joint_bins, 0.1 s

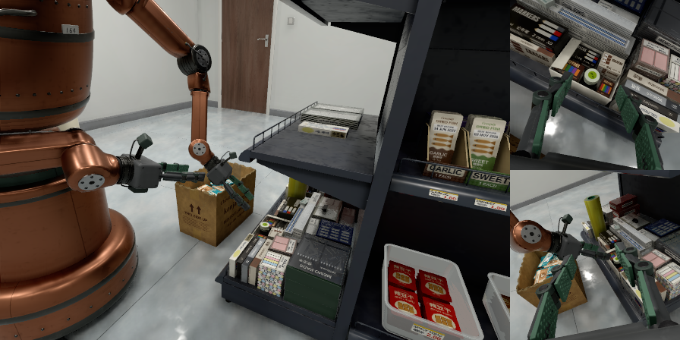R joints 23 22 -59 102 45 -18 151, 468 170 488, 26 91 -32, 96 -28 0, 64. L joints 33 55 -93 74 -39 -45 -33, 533 428 286, 70 17 -70, 24 -97 0, 70. Torso joints 180. Camera 906 -386 802, -36 85 -40, 91 41 5

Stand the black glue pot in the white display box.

done
